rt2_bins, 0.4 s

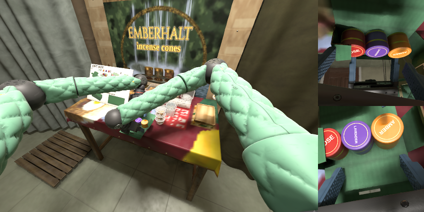R 645 6 17, 46 -35 -82, -60 -80 0, 90. L 715 -14 67, -56 23 -80, -60 -78 19, 109. Camera 148 -20 512, 80 -19 -57, -23 -97 0

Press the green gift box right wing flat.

0 98 96 156 128 128 128 139 128 128 127 128 129 128 1
